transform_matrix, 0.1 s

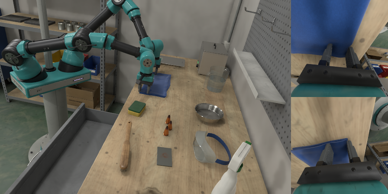R 710 238 919, 0 0 -100, -84 -54 0, 40. L 564 470 919, 0 0 -100, -84 -54 0, 40. Camera 1483 -631 1559, -56 65 -51, 71 70 10
right matrix: 0.540 -0.842 -0.003 0.710 -0.842 -0.540 0.001 0.238 -0.003 0.002 -1.000 0.919; gripper: 0.040
left matrix: 0.543 -0.840 0.004 0.564 -0.840 -0.543 0.001 0.470 0.002 -0.004 -1.000 0.919; gripper: 0.040

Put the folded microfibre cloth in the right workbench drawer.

right matrix: 0.540 -0.842 -0.012 0.710 -0.842 -0.540 -0.002 0.239 -0.005 0.011 -1.000 0.915
left matrix: 0.543 -0.840 0.004 0.564 -0.840 -0.543 0.001 0.469 0.001 -0.003 -1.000 0.916
